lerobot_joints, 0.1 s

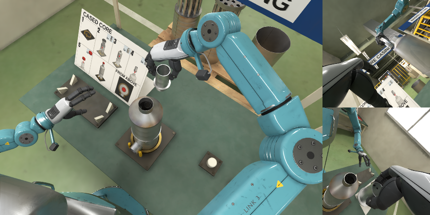R joints 111 44 -90 88 122 -71 -39, 503 -154 447, 1 0 -100, 15 99 0, 35, tips 15 20 125, 21 71 125, 4 71 125. L joints 18 52 -54 115 -105 -23 141, 452 105 250, 69 -54 -49, -35 35 -87, 96, tips 15 12 123, 21 -106 124, 4 -106 126. Torso joints 329. Base. Camera 150 -188 956, 43 3 -90, 19 -98 6
{"right_j1.pos": 110.6, "right_j2.pos": 44.4, "right_j3.pos": -89.9, "right_j4.pos": 88.2, "right_j5.pos": 122.2, "right_j6.pos": -70.7, "right_j7.pos": -38.9, "right_grip.pos": 37, "right_thumb_x.pos": 15.4, "right_thumb_y.pos": 20.4, "right_thumb_z.pos": 124.6, "right_index_x.pos": 20.7, "right_index_y.pos": 71.0, "right_index_z.pos": 125.5, "right_middle_x.pos": 4.2, "right_middle_y.pos": 70.7, "right_middle_z.pos": 125.0, "left_j1.pos": 17.8, "left_j2.pos": 51.7, "left_j3.pos": -53.9, "left_j4.pos": 115.5, "left_j5.pos": -105.1, "left_j6.pos": -23.3, "left_j7.pos": 141.2, "left_grip.pos": 100, "left_thumb_x.pos": 15.2, "left_thumb_y.pos": 11.8, "left_thumb_z.pos": 123.1, "left_index_x.pos": 21.5, "left_index_y.pos": -105.5, "left_index_z.pos": 123.9, "left_middle_x.pos": 4.4, "left_middle_y.pos": -106.2, "left_middle_z.pos": 125.5, "t1.pos": 329.2, "forward.pos": 0.0, "left.pos": 0.0, "turn_left.pos": 0.0}

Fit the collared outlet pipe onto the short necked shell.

{"right_j1.pos": 112.4, "right_j2.pos": 45.5, "right_j3.pos": -88.2, "right_j4.pos": 94.7, "right_j5.pos": 123.1, "right_j6.pos": -71.5, "right_j7.pos": -34.8, "right_grip.pos": 21, "right_thumb_x.pos": 16.3, "right_thumb_y.pos": 40.6, "right_thumb_z.pos": 120.4, "right_index_x.pos": 20.0, "right_index_y.pos": 57.4, "right_index_z.pos": 122.3, "right_middle_x.pos": 4.2, "right_middle_y.pos": 65.4, "right_middle_z.pos": 123.3, "left_j1.pos": 17.8, "left_j2.pos": 51.7, "left_j3.pos": -53.9, "left_j4.pos": 115.4, "left_j5.pos": -105.1, "left_j6.pos": -23.3, "left_j7.pos": 141.3, "left_grip.pos": 100, "left_thumb_x.pos": 15.2, "left_thumb_y.pos": 12.0, "left_thumb_z.pos": 123.4, "left_index_x.pos": 21.1, "left_index_y.pos": -106.1, "left_index_z.pos": 123.9, "left_middle_x.pos": 4.4, "left_middle_y.pos": -106.0, "left_middle_z.pos": 125.6, "t1.pos": 329.2, "forward.pos": 0.0, "left.pos": 0.0, "turn_left.pos": 0.0}
